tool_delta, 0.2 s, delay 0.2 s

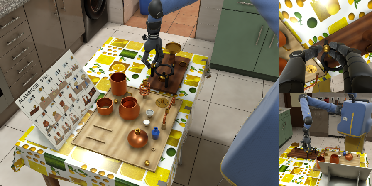R 77 935 1279, 0 100 0, 81 0 58, 20, tips 0 -22 177, 15 21 178, -15 21 179. Base. Camera 1046, 0 67 74, 100 0 0

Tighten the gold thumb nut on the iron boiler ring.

R500500500500500500480t500507500i500494500m500492500
